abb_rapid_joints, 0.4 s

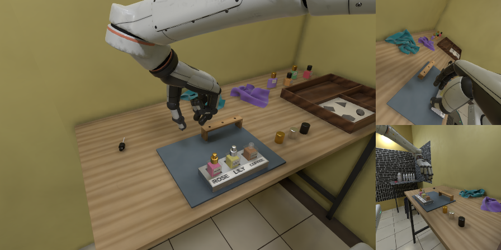R joints -29 16 92 -68 106 84, 573 134 168, 1 0 -100, 14 -99 0, 34, tips 21 39 177, 34 94 178, 9 94 178, -14 57 93, -31 55 84. Torso joints 417. Camera 112 348 513, 75 -33 -58, -42 -91 -3
MoveAbsJ [-29.1,15.7,91.8,-67.8,105.6,84.1], vmax, fine, tool0;
g_MoveTo 34.4;
Set_thumb [21.2,38.6,176.7];
Set_index [33.9,94.2,177.8];
Set_middle [8.6,94.3,177.6];
Set_ring [-13.9,56.8,93.5];
Set_little [-30.5,54.9,84.2];
Set_torso [416.5];

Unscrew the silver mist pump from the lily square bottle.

MoveAbsJ [-26.4,16.3,91.8,-68.5,115.4,89.6], vmax, fine, tool0;
Set_thumb [21.4,39.4,176.6];
Set_little [-30.1,55.2,83.6];
